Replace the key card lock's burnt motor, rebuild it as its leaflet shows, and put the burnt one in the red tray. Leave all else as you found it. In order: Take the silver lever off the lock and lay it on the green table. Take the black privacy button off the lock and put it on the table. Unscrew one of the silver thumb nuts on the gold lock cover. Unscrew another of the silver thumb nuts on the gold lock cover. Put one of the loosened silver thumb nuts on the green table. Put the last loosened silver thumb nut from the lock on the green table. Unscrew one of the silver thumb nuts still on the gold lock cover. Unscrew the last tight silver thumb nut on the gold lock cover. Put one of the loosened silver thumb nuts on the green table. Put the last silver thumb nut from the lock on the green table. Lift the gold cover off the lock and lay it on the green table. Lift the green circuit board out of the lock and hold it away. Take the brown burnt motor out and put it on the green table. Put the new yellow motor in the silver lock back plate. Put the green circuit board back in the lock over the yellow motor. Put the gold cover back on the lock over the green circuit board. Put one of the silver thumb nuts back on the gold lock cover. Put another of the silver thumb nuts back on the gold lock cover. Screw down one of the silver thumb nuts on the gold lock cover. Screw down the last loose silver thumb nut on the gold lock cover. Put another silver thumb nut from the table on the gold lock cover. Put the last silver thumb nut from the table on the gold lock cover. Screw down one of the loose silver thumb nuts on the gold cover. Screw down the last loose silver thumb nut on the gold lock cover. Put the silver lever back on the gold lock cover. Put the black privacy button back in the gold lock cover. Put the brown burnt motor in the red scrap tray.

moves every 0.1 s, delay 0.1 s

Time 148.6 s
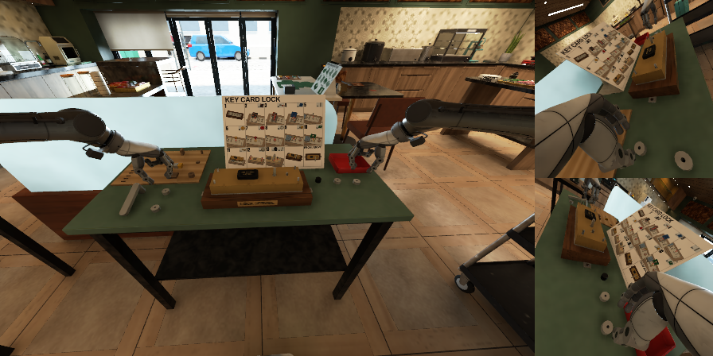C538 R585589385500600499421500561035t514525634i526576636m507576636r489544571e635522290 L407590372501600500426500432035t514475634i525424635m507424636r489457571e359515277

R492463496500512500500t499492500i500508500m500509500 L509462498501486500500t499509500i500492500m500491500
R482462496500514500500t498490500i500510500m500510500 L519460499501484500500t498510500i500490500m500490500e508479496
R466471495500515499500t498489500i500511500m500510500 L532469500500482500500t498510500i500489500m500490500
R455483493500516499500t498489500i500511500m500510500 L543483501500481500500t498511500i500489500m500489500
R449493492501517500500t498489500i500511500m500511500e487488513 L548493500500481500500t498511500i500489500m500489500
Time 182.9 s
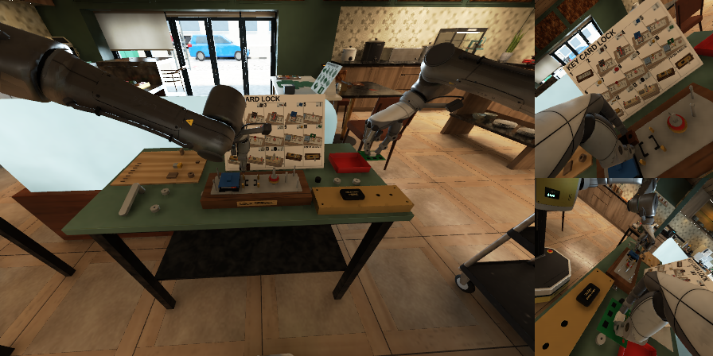C538 R584569379501600501400501497007t516535634i517566635m507548570r489545562e630526299 L478576372500600501504501400008t516468634i517435635m507452569r489455561e404496310

L449495490t501485496r500499499
L448498489t501485496e461504473
L448500489t501485496e463505471
L448500489t501485496e463508470
L447502489t501485495e464511469
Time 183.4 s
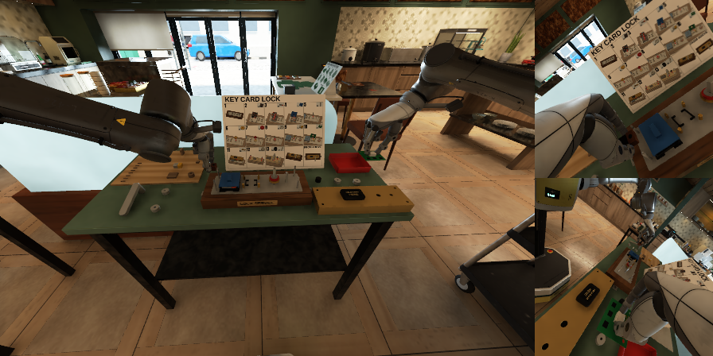C538 R584569379501600501400501497007t516535634i517566635m507548570r489545562e630526299 L451575367500600501504501400008t516467634i517435635m507451568r489454560e382496295

L449505490t501485495e468513470
L457519492t501485496e475517479
L468533494t501485496
L482542497t501485496
L493544499t501485496
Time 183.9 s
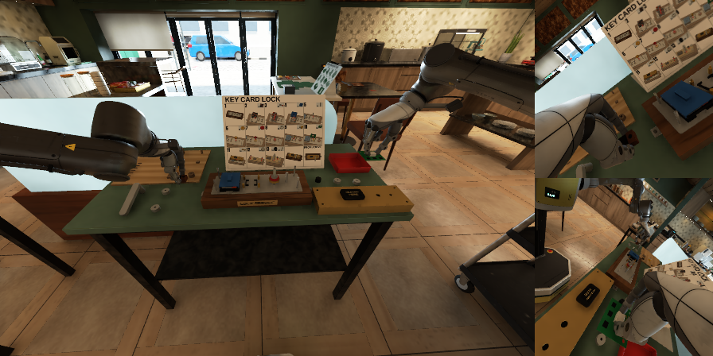C538 R584569379501600501400501497007t516535634i517566635m507548570r489545562e630526299 L429585363500600500504500400008t516467634i517435635m507451568r489454560e366505281

L499540499t501485496
L500533498t501485496
L500524498t501485496e502512511
L500517499500500500500t501485496
L500508499t501485496
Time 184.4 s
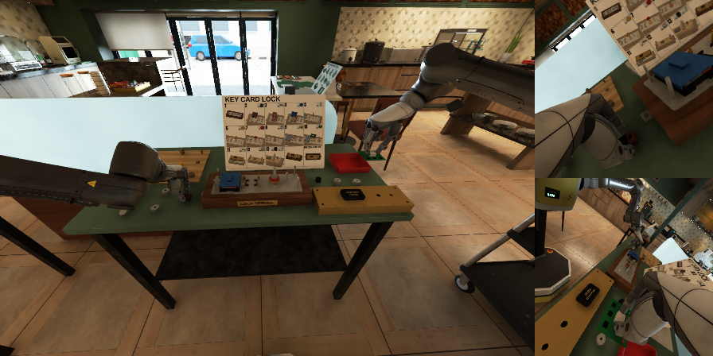C538 R584569379501600501400501497007t516535634i517566635m507548570r489545562e630526299 L429603363500600500504500400008t516468634i517435635m507451568r489454560e364515287

Lt501485496
Lt501485496
Lt501485496
Lt501485496
Lt500485496
L500499500t500485496
Lt500485496
Lt500485496
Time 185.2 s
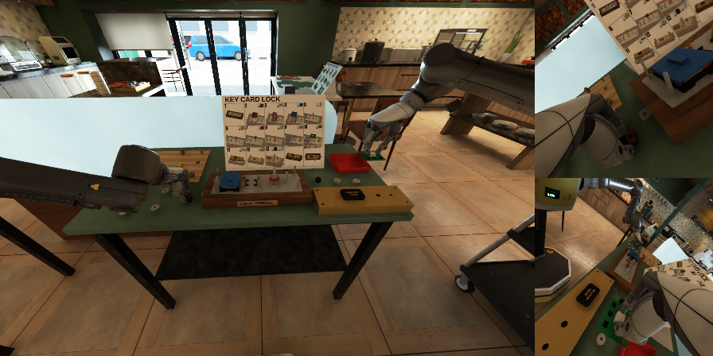C538 R584569379501600501400501497007t516535634i517566635m507548570r489545562e630526299 L429605363500600500504500400008t516468634i517435635m507451568r489454560e365516288

Lt500485496
L500499499t500485496
Lt500485496
Lt500492498i501507498
Lt500500499i500501500
Lt500501500i500499500
hold
Lt500501500i500499500
Li500499500
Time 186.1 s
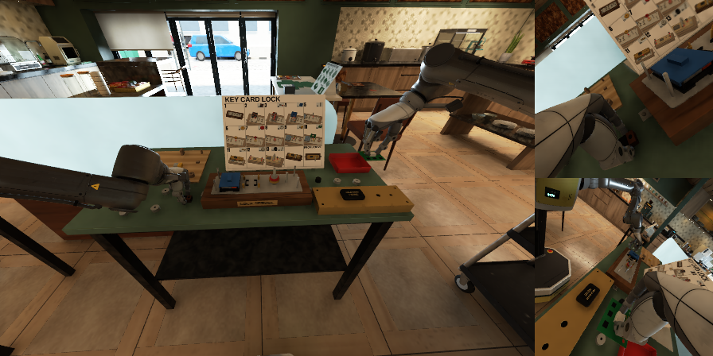C538 R584569379501600501400501497007t516535634i517566635m507548570r489545562e630526299 L429605363500600500504500400011t515470634i517433636m507451568r489454560e365516288

Lt499504500i499495500m500500501r500500501
Lt499506500i499490499m500500502r500502505
L500492499t499504500i499493500m500501508r500501506
L500480499t500501500m500501505r500501506
L498468502m500501508r500501506
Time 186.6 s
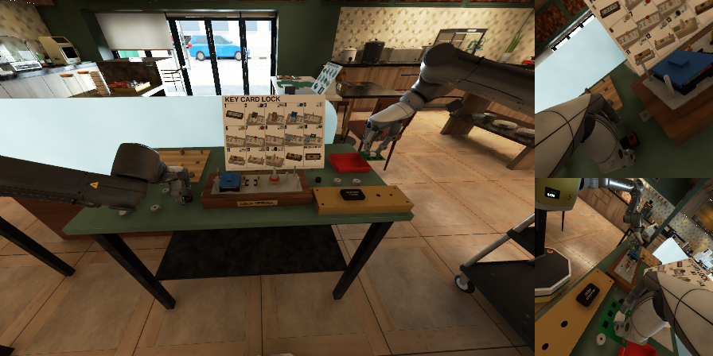C538 R584569379501600501400501497007t516535634i517566635m507548570r489545562e630526299 L429603363500600500504500400021t514475634i516424635m507453573r489455565e365516287

L495459506m500500506
L490459516r500501503e506479493
L484467528e509483500
L479479538e511491509
L477490543e511499516
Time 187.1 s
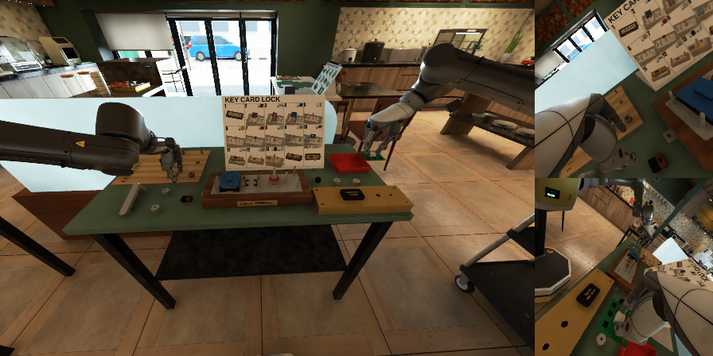C538 R584569379501600501400501497007t516535634i517566635m507548570r489545562e630526299 L424584373500600500504500400020t514475634i516424636m507453579r489457571e366506283

L476497544501499500500e512503520
L475500545e514505523
L475500544
L475500544
L477505540
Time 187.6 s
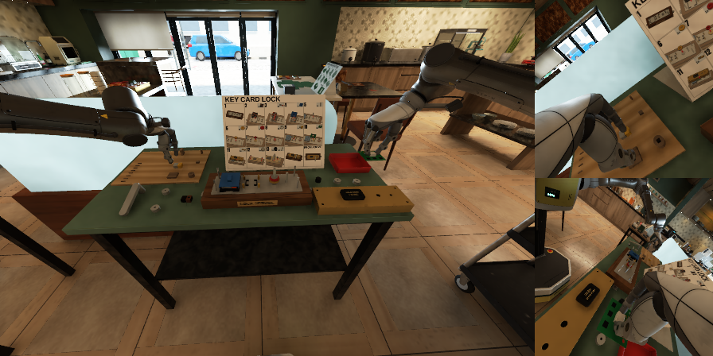C538 R584569379501600501400501497007t516535634i517566635m507548570r489545562e630526299 L411583397501600499505499400020t514474634i516424636m507453579r489457571e373507292

L480513535
L485518525e513516522
L492521512
L497517503
Rt501508498i500494498 L499509499
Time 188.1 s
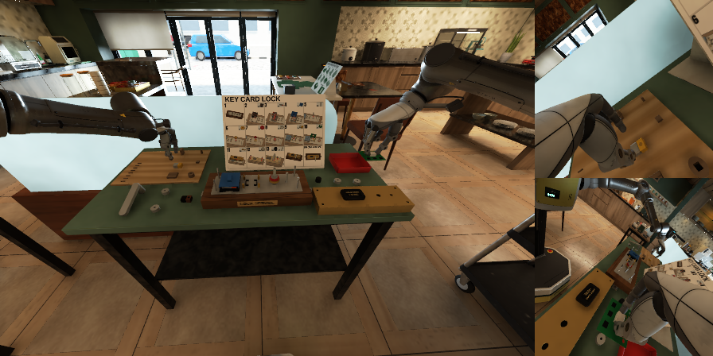C538 R584569379501600501400501497007t516535634i517566635m507548570r489545562e630526298 L404591411500600499505499400020t514474634i516424636m507453579r489457571e379514303

hold
hold
L499511499
L498522499
L498525499
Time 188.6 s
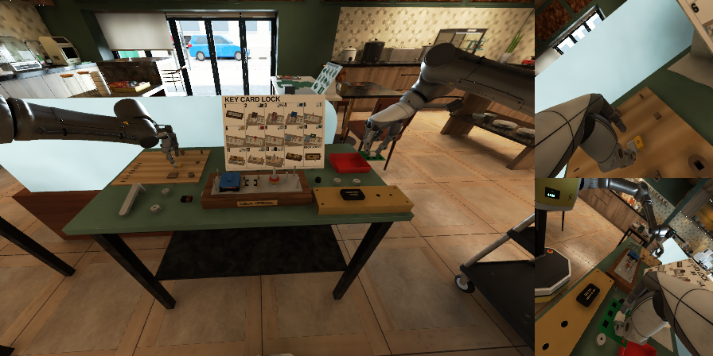C538 R584569379501600501400501497006t516535634i517567635m507548570r489545562e630526299 L403595411500600500505500400020t514474634i516424636m507453579r489457571e378516304

L499520499
L500511498
hold
hold
hold
